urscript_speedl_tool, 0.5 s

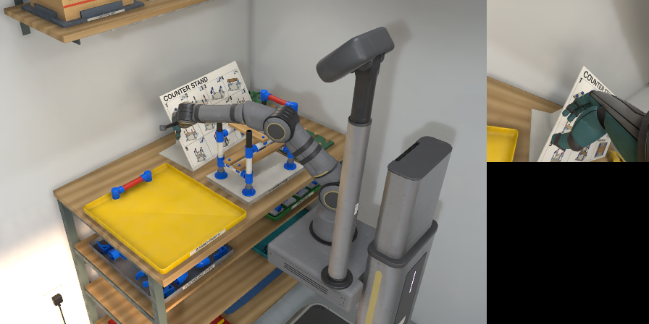R -235 919 1525, -13 96 24, -22 -26 94, 33, tips 13 16 105, 18 62 106, 3 62 106. Base. Camera 1097, 0 57 82, 100 0 0

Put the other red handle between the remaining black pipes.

speedl(in_tool([0.194, -0.079, 0.105, -0.12, 0.12, -0.58]), a=5)
rq_move(149)
set_thumb([0.000, 0.000, 0.000])
set_index([0.000, 0.000, 0.000])
set_middle([0.000, 0.000, 0.000])
set_base([0.000, 0.000, 0.000])
